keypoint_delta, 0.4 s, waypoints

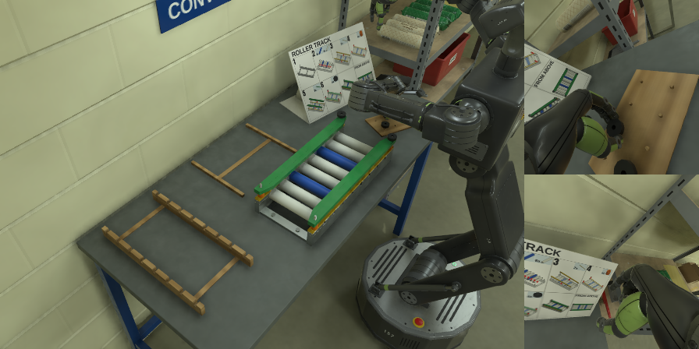R 440 803 1672, 0 100 0, -19 0 98, 34, tips 15 13 124, 15 81 126, 6 44 74, -10 40 66, -21 39 60. L 519 1126 1518, 0 100 0, -16 0 -99, 25, tips 16 -27 124, 24 -66 125, 6 -67 125, -10 -40 60, -21 -40 55. Base. Camera 1156, 0 70 72, 100 0 0

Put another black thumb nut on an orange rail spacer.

R500500499499500506500499497t500500500i500500500m500500499r500500499l500500500 L496424496501500516497499487t501482495i499508498m500510497r500499497l500499497 B500500500
